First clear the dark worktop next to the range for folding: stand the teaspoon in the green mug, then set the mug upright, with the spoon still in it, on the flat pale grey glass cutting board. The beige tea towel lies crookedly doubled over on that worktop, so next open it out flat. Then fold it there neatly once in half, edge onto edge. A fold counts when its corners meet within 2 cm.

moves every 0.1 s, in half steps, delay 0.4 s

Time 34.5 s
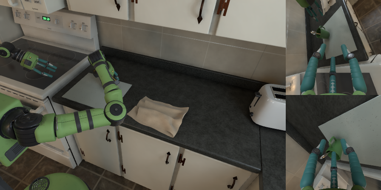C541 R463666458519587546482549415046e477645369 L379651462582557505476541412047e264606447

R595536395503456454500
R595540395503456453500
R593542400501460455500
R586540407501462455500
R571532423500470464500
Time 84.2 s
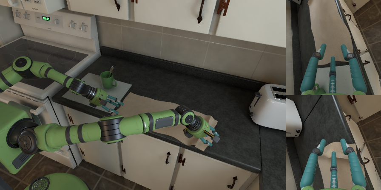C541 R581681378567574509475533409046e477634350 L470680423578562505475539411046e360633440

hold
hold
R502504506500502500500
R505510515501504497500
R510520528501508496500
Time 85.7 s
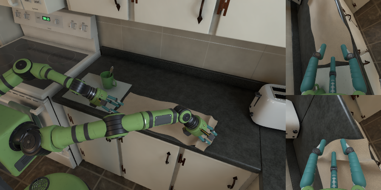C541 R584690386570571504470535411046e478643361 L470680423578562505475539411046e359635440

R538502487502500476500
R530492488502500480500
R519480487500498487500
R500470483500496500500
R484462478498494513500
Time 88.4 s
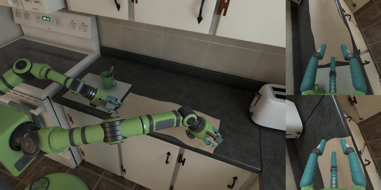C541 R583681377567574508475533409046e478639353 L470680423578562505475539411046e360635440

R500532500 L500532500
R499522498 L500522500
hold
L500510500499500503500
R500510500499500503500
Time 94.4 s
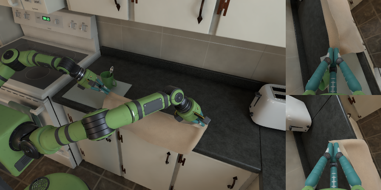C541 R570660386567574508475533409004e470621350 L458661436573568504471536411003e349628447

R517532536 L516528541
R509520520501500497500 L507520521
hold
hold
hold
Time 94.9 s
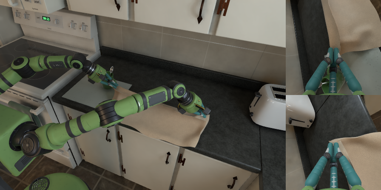C541 R576667402570571508476534409004e473631366 L465667453573568504471536411003e355638446

hold
hold
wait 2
L500498500
Le503508501
Le503516503
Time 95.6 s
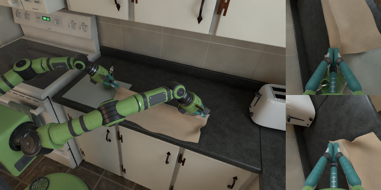C541 R577669403570571509476535409004e474632368 L466669455573568504472536411003e355639446

R500494494 L500494494
R500482487500502500500 L497484486
R498462475501504497500 L495464468
R497440461501506496500 L491442450
R494422447501508496500 L488426434
R493412437501510496500 L485416427
R493418426501514497500 L486420416
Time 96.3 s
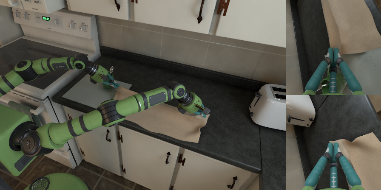C541 R577667403570571509476535409004e473631367 L466667454573568504472536411003e355639446

R493428413500516500500 L487428407
R493446399499522503500 L489442394
R492462386500524506500 L490458385
R492476378501528508500 L490470374
R489484375501530510500 L490480372
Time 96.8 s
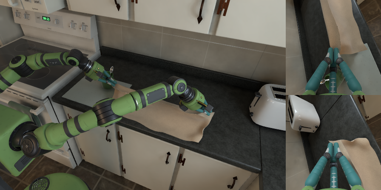C541 R576652391573569505471536411004e471623359 L464653440573568505472536411003e354629443

R487500384501530510500 L487494377
R488518398501528508500 L487512388e512480468
R493542431499524504500 L490534417e513498483
R499560466498518501500 L497556448e514516497
R510564511497510497500 L507562495
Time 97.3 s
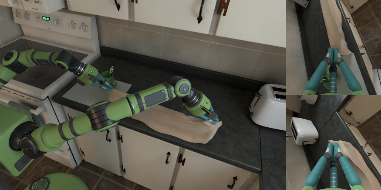C541 R574645369569572493455535418004e470620350 L462645417573568505472536411003e355620435

R520554550497504492500 L517558538
R526540580497500491500 L525544574
R530528598497496486500 L530532598
R530522606497492484500 L531524608499500498500
R529522608496490482500 L530522612
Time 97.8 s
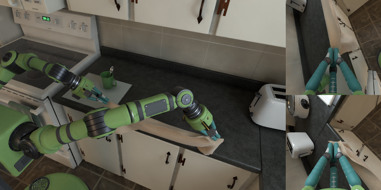C541 R574654359567573484444534424004e470621347 L461653405573568505472537411003e357622434

R528522607498486482500 L528522613501498496500
R525522602498482482500 L526522612502498493500
R521522592499474484500 L525522610501500491500
R515520581499468490500 L524522606501500491500
R512524570500464494500 L521524598501500491500
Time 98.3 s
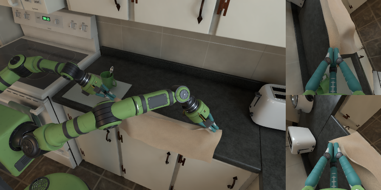C541 R579660378574566484450537422004e472627363 L467659424573568504472536411003e358631440

R509528558500462500500 L517530587501498491500
R509532544500466500500 L515534567501498491500
R506530530501474502500 L509532545501500491500
R504522518500482500500 L505522526
hold
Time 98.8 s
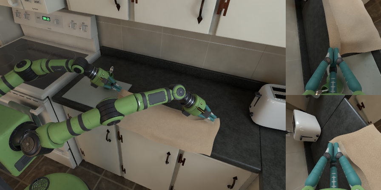C541 R583664395580559498469539414004e473631367 L471664445577564504474538411003e359640443

R501504502500496500500
L499502503
hold
hold
R501506497501500502500 L497502491501498502500
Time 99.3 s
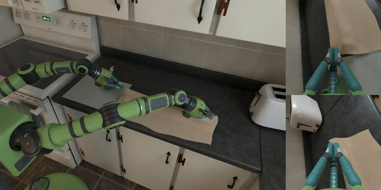C541 R584669401580560510482539410004e475633365 L473669452580560505475539411003e358644444

R501512491499500504500 L492504477501498504500
R502524480498500507500 L487508456501500508500
R502532470499500509500 L481514439500500513500
R503536459499500509500 L478520423499500515500
R503538453499500511500 L479526416498500513500
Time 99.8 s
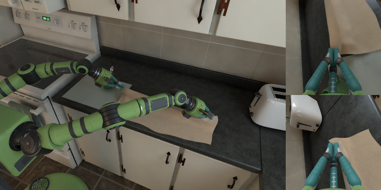C541 R584669400579560510481539410004e475634365 L473669452579561505476539411003e358644445

R503538454499500509500 L483536415
R505540458498500507500 L490544421500500506500
R507540466 L498550433501500502500
R509540471 L503554446499500498500
R510532480 L506546462
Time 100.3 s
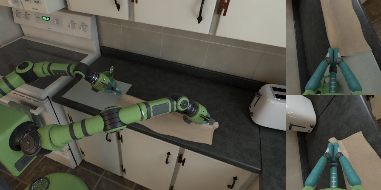C541 R584675394575565510479538410004e476637362 L470672439575566505473537411003e358640444

R508524487 L505538473499502496500
L506522485
hold
hold
hold
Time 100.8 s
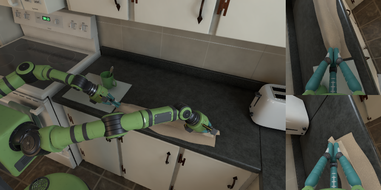C541 R585683388574567509478536409004e477640359 L469682427575567505473537411003e360642443

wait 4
R500500500
R501502497 L500502500
R502504495 L501504502501500497500
R504510492 L503510503
R506516487501500497500 L508516506501500496500
R509520484 L511522507501500496500
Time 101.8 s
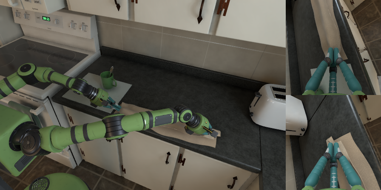C541 R586684387574567509478536409004e478641359 L470684426575566504473537411003e360643443

R509524484501500496500 L511526507501500496500
R509526489 L509526507501500496500
R507526495501500496500 L507524508
R504522501 L505520509
R503518503 L503516508
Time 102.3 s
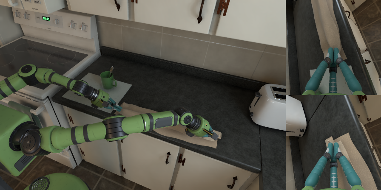C541 R587687385575566509479537410004e478643358 L471687427577564505474538411003e360645443

R503512503 L502512506
hold
hold
L498500501
hold
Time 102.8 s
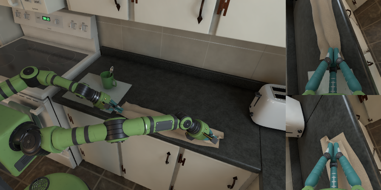C541 R588691384576565509479538410004e479645358 L473691428578563505474538411003e361648443

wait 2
R500500500499500498540 L500500500500498500540
R500500500499500498540 L498500501500498500540
R500500500500500500540 L500500500500500500540
L500500500500500500528
hold
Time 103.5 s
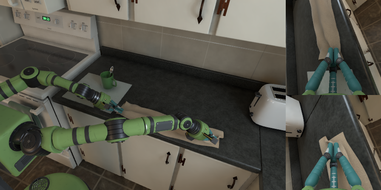C541 R588691385576564509479538410007e479645358 L473691429578563505474538411005e361648443

hold
hold
hold
R502502499 L503500501
R502492499 L501488502
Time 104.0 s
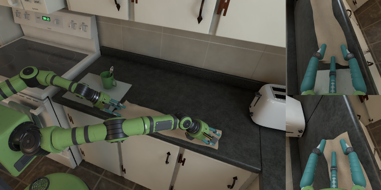C541 R588690385576564510480538410046e479645358 L472690428578562505475538411045e361648443

R502476499 L499470498
R498456501 L494448494
R489432504 L478430480
R479418505 L461418467
R469410509e483432464 L446416453e467432507
R464408506e480430460 L439418445e462430507
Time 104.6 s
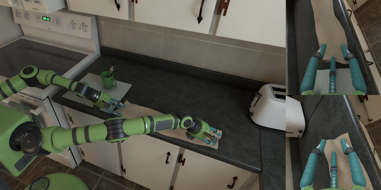C541 R588688385576565509479538410046e478644358 L472687428578563505475538411046e360646443

R466420505 L445432451e468438505
R474438505 L457450460
R484464503500500500500 L475470477
R492484503
hold
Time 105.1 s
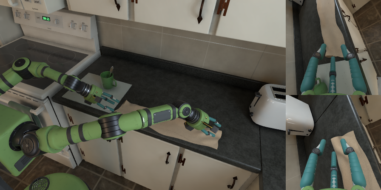C541 R583671386576564510479538410046e475631353 L463671420578563505475538411046e354633445

hold
hold
hold
hold
hold
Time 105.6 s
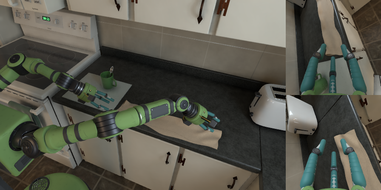C541 R581666386576564510479538410046e474628351 L460667417578563505475538411046e352630445

hold
hold
hold
hold
hold
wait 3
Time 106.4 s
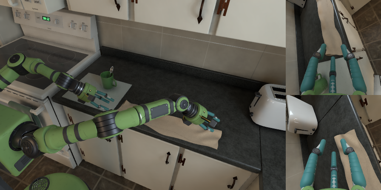C541 R581666386576564510479538410046e474628351 L460667417578563505475538411046e352630445

hold
hold
hold
hold
hold
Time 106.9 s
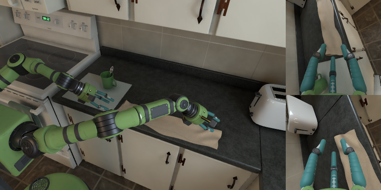C541 R581666386576564510479538410046e474628351 L460667417578563505475538411046e352630445

done
